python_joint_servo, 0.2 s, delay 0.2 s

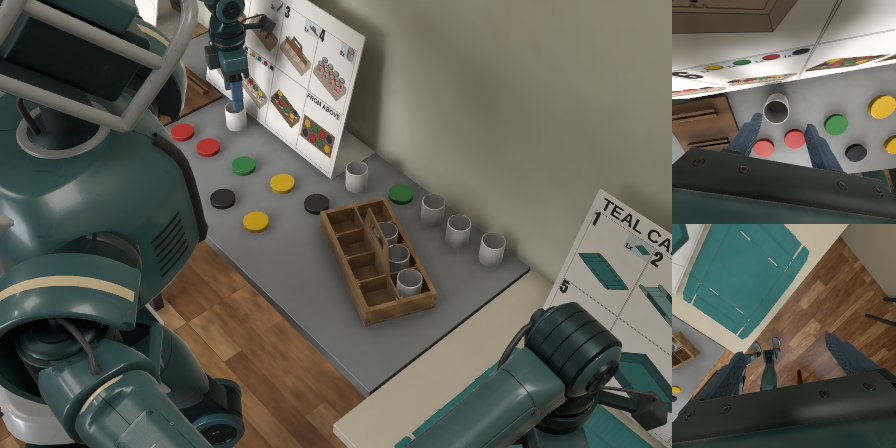R joints 95 54 -75 84 -89 109 -150, 500 -344 343, 0 0 -100, 0 -100 0, 110. L joints 25 114 -80 99 114 -38 -10, 176 614 92, 0 0 -100, 25 -97 0, 60. Torso joints 437. Base. Camera 269 -727 1124, 6 68 -73, 100 -8 1
right.servo_j([1.657, 0.950, -1.314, 1.468, -1.552, 1.900, -2.613])
right.gripper.move(0.110)
left.servo_j([0.436, 1.991, -1.389, 1.731, 1.992, -0.663, -0.176])
left.gripper.move(0.060)
torso.move(0.437)
base.move(0.000, 0.000, 0.000)

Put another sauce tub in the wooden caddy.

left.servo_j([0.448, 1.958, -1.422, 1.674, 2.015, -0.654, -0.223])
